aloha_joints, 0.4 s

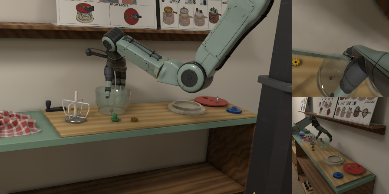R joints -34 23 87 -33 -92 57, 634 249 920, 0 0 -100, 86 -50 0, 115, tips 21 -28 140, 27 136 143, 5 135 146, -16 130 144. Torso joints 711. Camera -775 794 1303, 86 -43 -25, -43 -90 7
[-0.593, 0.404, 1.522, -0.576, -1.602, 1.003, 1.00, 0.021, -0.028, 0.140, 0.027, 0.136, 0.143, 0.005, 0.135, 0.146, -0.016, 0.130, 0.144, 0.711]

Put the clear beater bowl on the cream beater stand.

[-0.558, 0.375, 1.610, -0.564, -1.632, 0.940, 1.00, 0.016, 0.002, 0.148, 0.027, 0.108, 0.150, 0.006, 0.115, 0.149, -0.016, 0.122, 0.146, 0.710]
